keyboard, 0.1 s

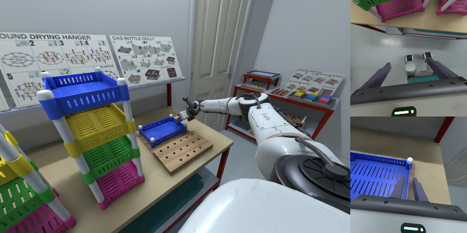R 21 480 769, -43 72 55, 79 0 62, 30. L -237 298 -47, 0 100 0, 63 0 77, 128. Base. Head -51 30. Camera 529, 0 50 87, 100 0 0

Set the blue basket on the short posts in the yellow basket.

R> a3 f5 w4
